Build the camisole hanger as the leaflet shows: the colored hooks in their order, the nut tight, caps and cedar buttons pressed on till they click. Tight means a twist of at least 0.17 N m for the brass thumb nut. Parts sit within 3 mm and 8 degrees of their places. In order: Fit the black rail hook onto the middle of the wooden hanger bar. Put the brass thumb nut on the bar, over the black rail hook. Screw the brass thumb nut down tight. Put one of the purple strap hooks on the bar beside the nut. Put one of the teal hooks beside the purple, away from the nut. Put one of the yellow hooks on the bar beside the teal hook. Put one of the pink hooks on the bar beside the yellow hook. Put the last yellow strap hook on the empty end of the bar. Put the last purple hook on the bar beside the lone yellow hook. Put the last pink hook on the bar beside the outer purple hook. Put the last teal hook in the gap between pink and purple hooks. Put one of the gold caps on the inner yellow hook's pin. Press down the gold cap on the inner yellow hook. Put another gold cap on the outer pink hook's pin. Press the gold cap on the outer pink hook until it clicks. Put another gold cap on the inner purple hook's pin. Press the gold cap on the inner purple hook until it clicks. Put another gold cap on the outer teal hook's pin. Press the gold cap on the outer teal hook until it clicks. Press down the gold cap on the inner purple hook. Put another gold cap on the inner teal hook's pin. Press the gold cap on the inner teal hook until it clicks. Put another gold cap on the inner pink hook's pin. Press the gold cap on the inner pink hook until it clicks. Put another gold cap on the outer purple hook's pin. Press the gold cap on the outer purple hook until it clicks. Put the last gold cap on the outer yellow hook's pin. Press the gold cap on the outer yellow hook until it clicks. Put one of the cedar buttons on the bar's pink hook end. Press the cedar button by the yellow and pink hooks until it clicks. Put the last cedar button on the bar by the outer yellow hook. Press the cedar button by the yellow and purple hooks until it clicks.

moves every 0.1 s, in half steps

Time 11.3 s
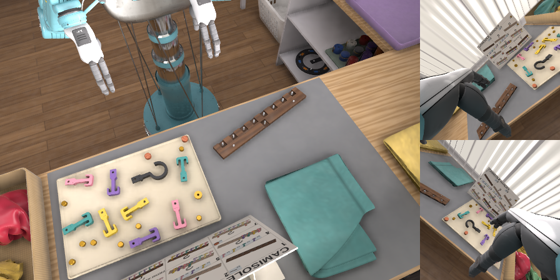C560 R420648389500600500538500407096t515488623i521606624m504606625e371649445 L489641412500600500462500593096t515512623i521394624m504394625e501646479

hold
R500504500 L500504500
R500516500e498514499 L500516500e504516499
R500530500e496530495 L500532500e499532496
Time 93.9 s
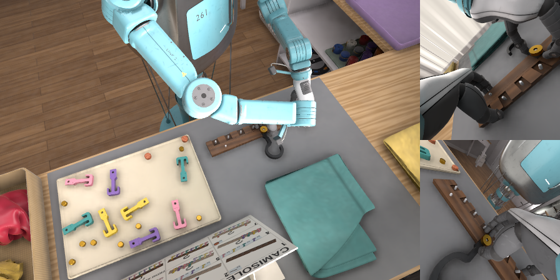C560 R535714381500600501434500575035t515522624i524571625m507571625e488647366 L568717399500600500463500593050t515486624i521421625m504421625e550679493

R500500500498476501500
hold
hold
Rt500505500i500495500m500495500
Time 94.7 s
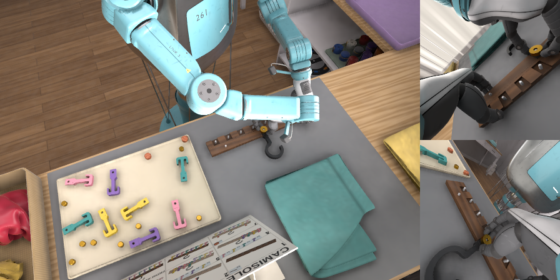C560 R535714381500600500427500568023t515527624i524564626m507565625e490647367 L568717399500600500463500593050t515486624i521421625m504421625e550679493

Rt500505500i500494500m500495500
R500500500500510500500t500503499i500497499m500498499
R500500500500530500500t501513496i499493497m499495497
R500502500500554500500t503523492i498489496m499490495e467506470
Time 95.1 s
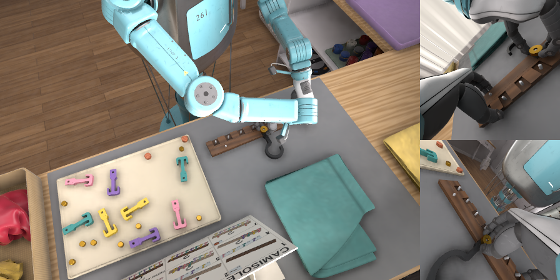C560 R535714381500600500434500575019t514529624i524562626m506563625e488647366 L568717399500600500463500593050t515486624i521421625m504421625e550679493

R500502500500580500500t504526490i497487495m499489495
R500500500500596500500
R500500500502604499500i497486495m500489495
R500500500502604499500t504524491
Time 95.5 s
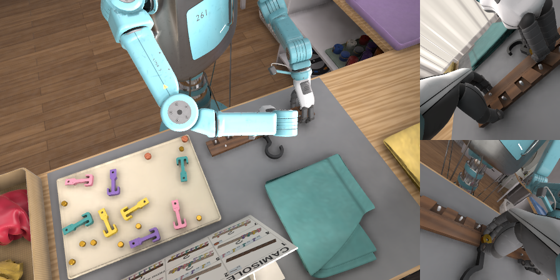C560 R536714381500600499494500600016t514531624i524562625m506562624e472651357 L568717399500600500463500593050t515486624i521421625m504421625e550679493

R500500500500604500500m500489496
R500500500500604500500e408510474 Lt504465491i499523495
R500500500499604498500
R500500500501602498500
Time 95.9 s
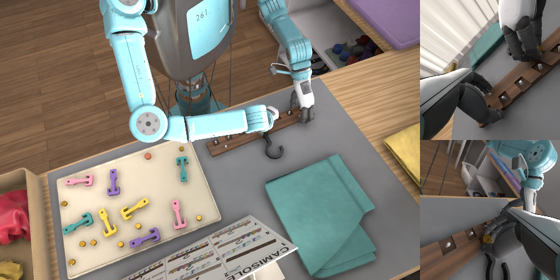C560 R536714381500600499572501570016t514531624i524562625m506562625e453654352 L568717399500600500463500593050t516486624i520421625m504421625e550679493

R499500502502600499500e436538518
R501500502502600499500
R501500502500602500500
R500500500500602500500
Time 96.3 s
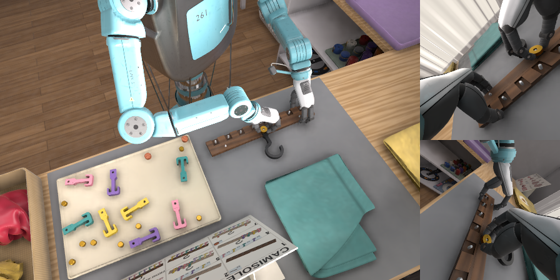C560 R535714382500600500600500504016t514531624i524562625m506562625e442663357 L568717399500600500463500593050t516486624i520421625m504421625e550679493

R502500499500604500500
R502500499498598501500
R500500500498578501500
R500500500498554501500t505525491
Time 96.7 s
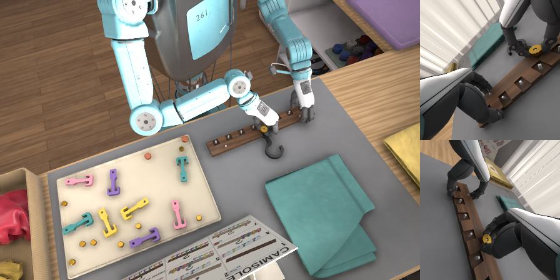C560 R536714382501600501583500444016t514531624i524562625m506562625e445675372 L568717399500600500463500593050t516486624i520421625m504421625e550679493

R500500500499528502500
Rt505523492m499490496
Rt505517495i498489497m500493497
Rm500493497
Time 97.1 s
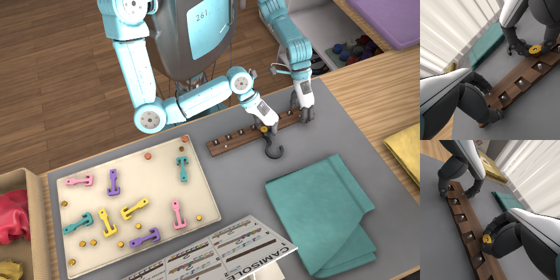C560 R536714381500600500579500438017t515530624i524562626m506562625e447677375 L568717399500600500463500593050t516486624i520421625m504421625e550679493

Rt502511497i499493498m500496498
Rt500502500i500499500m500499500
Rt499500500i500501500m500501500
Rt499499500i500502500m500502500
Rt500499499i500502499
Rt500498499i500502499m500502499
Rt500493500i499507500m500508500
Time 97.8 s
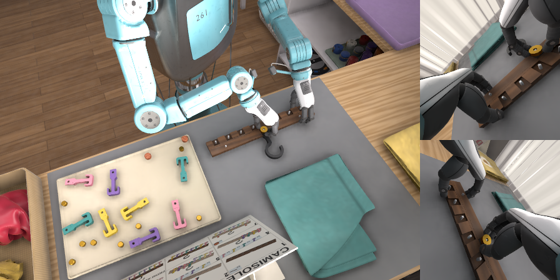C560 R536714382500600500579500438023t514527624i524565625m506565625e447677375 L568717399500600500463500593050t516486624i520421625m504421625e550679493

Rt500494500m500509500 Lt502465491
Rt501496500m500505500
Rt501499500i500502500m500501500
hold
R500502500
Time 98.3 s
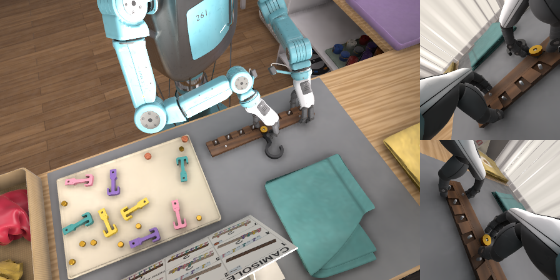C560 R536714382500600500579500438035t515522624i524571626m506571625e447677375 L568717399500600500463500593050t515486624i520421625m504421625e550679493

R500502500500492500500
R500500500500472500500
R500500500500448500500
R500500500500422500500
